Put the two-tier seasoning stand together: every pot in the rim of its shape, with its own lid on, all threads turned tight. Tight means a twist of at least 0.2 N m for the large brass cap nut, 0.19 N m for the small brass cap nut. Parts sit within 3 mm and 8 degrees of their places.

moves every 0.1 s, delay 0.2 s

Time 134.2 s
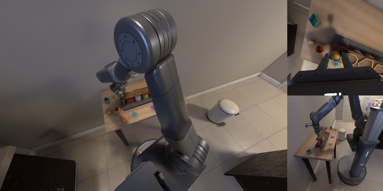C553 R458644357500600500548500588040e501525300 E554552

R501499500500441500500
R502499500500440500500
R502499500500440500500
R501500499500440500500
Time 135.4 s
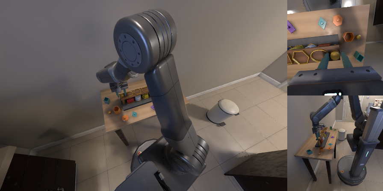C553 R459644356500600500415500447040e501525301 E554552

hold
R502499500500500500500
hold
R501499500500504500500
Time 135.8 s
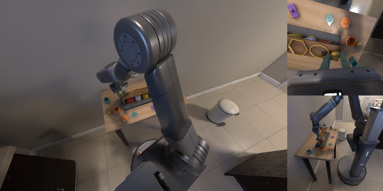C553 R458644356500600500422500438031e501525301 E554552

R501499500500523500500
R501499500500543500500
R501499500500553500500
R501499500500555500500
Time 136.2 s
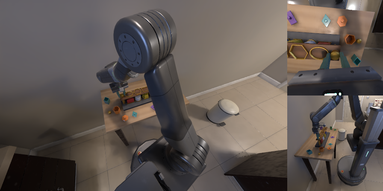C553 R458644357500600500406500466031e501525301 E554552

R501499500500556500500
R501499500500556500500
R501499500500555500500
R501499500500555500500
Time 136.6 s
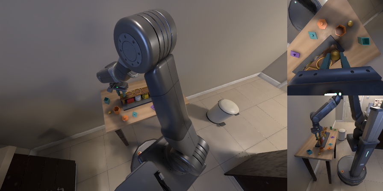C553 R458645357499600500411500546031e501525301 E554552

R501499500500556500500
R501499500500556500500
R501499500500556500500
R501499500499555500500
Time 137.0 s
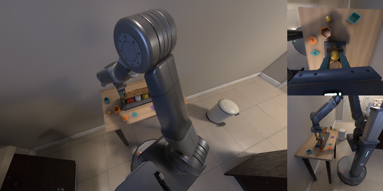C553 R458645357500600500473500596031e501525300 E554552

R501499500499555500500
R501499500500556500500
R501499500500556500500
R501499500500556500500
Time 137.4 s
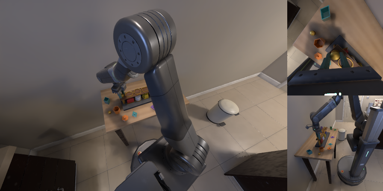C553 R458645357500600500552500585031e501525300 E554552

R501499500500555500500
R501499500500555500500
R501499500500556500500
R501499500500556500500
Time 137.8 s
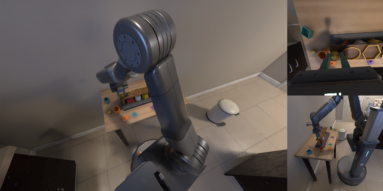C553 R458645357500600500598500520031e501525301 E554552

R501499500500556500500
R501499500500555500500
R501499500500555500500
R501499500500556500500
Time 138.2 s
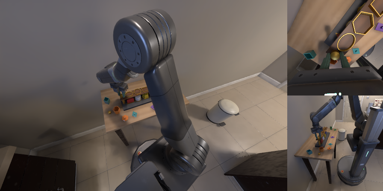C553 R458645357500600500581500442031e501525301 E554552

R501499500500556500500
R501499500500555500500
R501499500500555500500
R501499500500552500500
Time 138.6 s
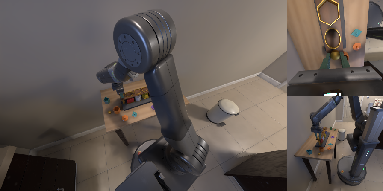C553 R458645357500600500513500401031e501525301 E554552

R501499500500533500500
R501499500500512500500
R501499500500502500500
hold
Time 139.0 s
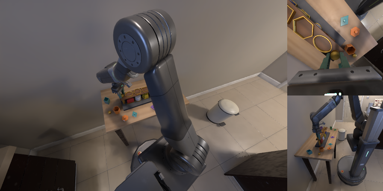C553 R458645357500600500464500407031e501525301 E554552

R501499500500500500510
R501499500500500500509
hold
hold
R502499499500497500500
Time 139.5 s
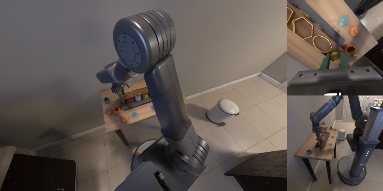C553 R458645357500600500464500407041e501525301 E554552

R502499499500478500500
R501499499500458501500
R501500500500449501500
R502499500500448500500
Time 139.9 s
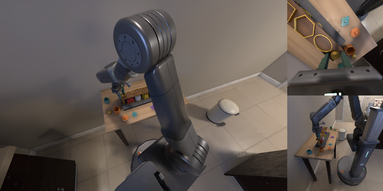C553 R458645356500600500485500401040e501525301 E554552

R502499500500447500500
R501499499500447500500
R501499499500447500500
R501499500500447500500
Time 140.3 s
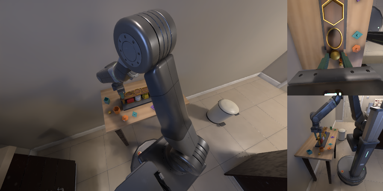C553 R459644357500600500558500419040e501525301 E554552

R501499500500447501500
R501500500500447500500
R501499500500447500500
R501499500500447500500
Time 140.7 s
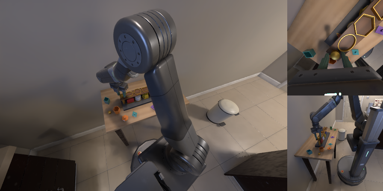C553 R458644356500600500599500484040e501525300 E554552

R502499499500447500500
R502499499500447500500
R501499500500447501500
R501499500500451501460
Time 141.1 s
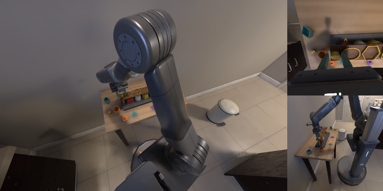C553 R459644356500600500581500559040e501525300 E554552

R501499500500469500500
hold
R501500500500498500500
hold
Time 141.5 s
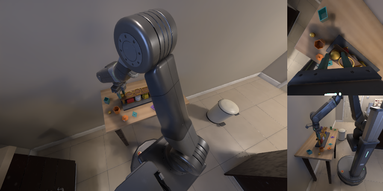C553 R458644357500600500537500593032e501525300 E554552

hold
R501500499500504500500
R501500499500523500500
R501500499500544500500
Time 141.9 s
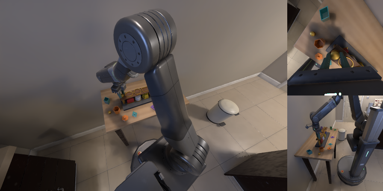C553 R458644357500600500537500593030e501525301 E554552

R502500499500555500500
R502500499500556500500
R501500499500556500500
R501500499500557500500
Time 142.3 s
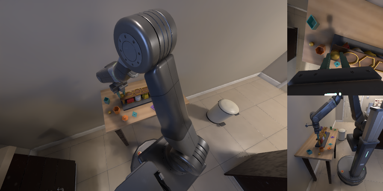C553 R458644356500600500585500553030e501525300 E554552

R501500499500557500500
R501500499500555500500
R501500499500546500500
R501500499500538500500
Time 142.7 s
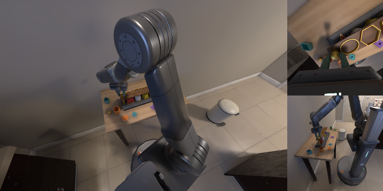C553 R458644357500600500596500472030e501525300 E554552

R501500499500534500500
R501500500499533500500
R502500500499534500500
R502500500500534500500
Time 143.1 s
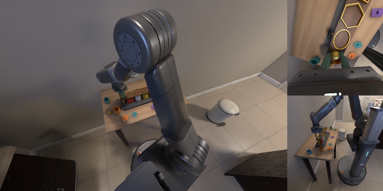C553 R458644356500600500567500426032e501525300 E554552

R501500500501533500500
R501500499500530500500
R501500499500520501500
R502499500500509500500
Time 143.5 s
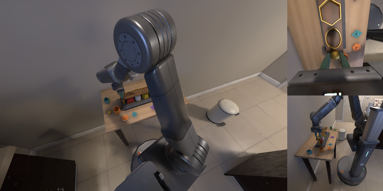C553 R458644357500600500526500403031e501525300 E554552

hold
hold
hold
hold
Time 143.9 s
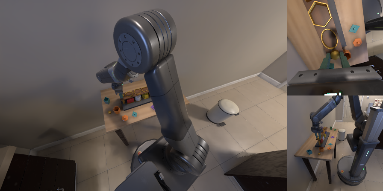C553 R458644356500600500514500401031e501525300 E554552

R501499500500500500510
hold
hold
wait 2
R502500499
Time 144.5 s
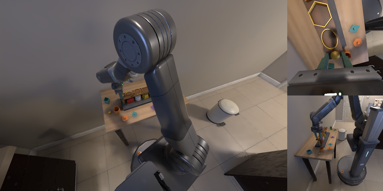C553 R458644357500600500514500401041e501525300 E554552

R499494497500498500500
R493483493500495501500
R482482486500488501497
R469493476500478500500
R461511470500473500500
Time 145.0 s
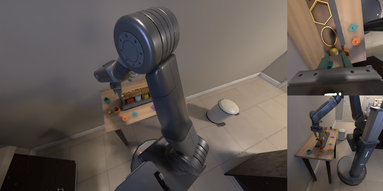C553 R454639353499600500522500402041e501523297 E554552

R461527470500473500500
R467540475500477500500
R473550479500481500500
R480551484499485501500
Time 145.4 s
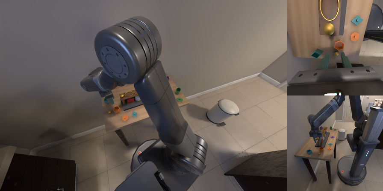C553 R438650342501600500557500418038e489529294 E554552

R487543489499490501500
R494528494500495501500
R499512498
hold
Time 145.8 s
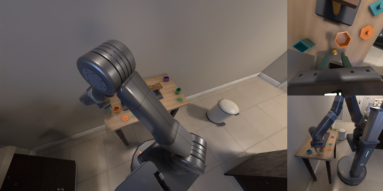C553 R432668336500600500569500428038e478539296 E554552

R501499500
hold
R500503500500499500500
R500508501500498500500
R500512502
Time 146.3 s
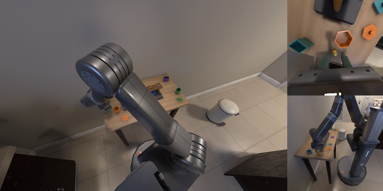C553 R432669336500600500570500428038e477540296 E554552

R501512501
R502508500
hold
hold
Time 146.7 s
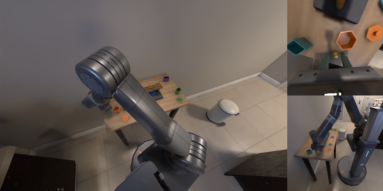C553 R431673337500600500571500429038e475543298 E554552

R501499500500500501462
hold
hold
hold
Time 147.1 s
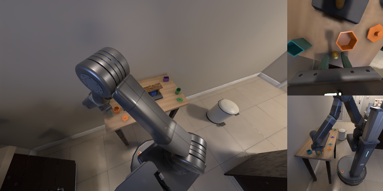C553 R431674337500600500571500429038e475543298 E554552

hold
hold
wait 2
R501486499
R502471500500499500500
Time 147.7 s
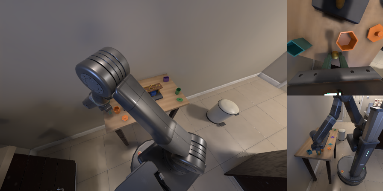C553 R431674337500600500571500429024e475543298 E554552

R506455502500495500500
R511447504500489500500
R519449508500480500500
R527457512500471500500
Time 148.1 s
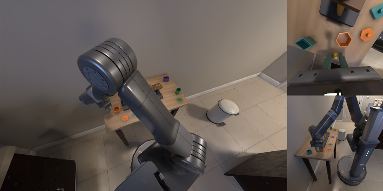C553 R433657338499600500576500435024e484533294 E554552

R532466515500465499500
R535472516500462499500
R537478517500460500500
R538481517500459500500
